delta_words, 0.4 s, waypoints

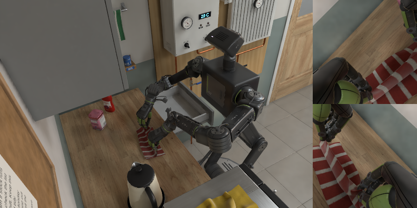R -154 1020 1070, -2 99 -10, -65 -9 -75, 0, tips 18 46 122, 23 58 126, 4 53 124, -13 49 122, -28 51 110. L -101 1019 911, -9 100 0, 98 9 16, 0, tips 15 -39 125, 19 -51 126, 2 -47 125, -13 -47 122, -28 -49 109. Base. Camera 2002, -6 62 78, 100 9 0

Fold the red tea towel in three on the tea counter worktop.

R right 17 down 25 away 8 tipnear 3 tipleft 2t500519491i497482493m500495497r500500500l500501500 L right 19 down 25 away 8 tipnear 1 tipleft 4 open 1t504468485i500518492m502507496r500500500l500500500 B500500501
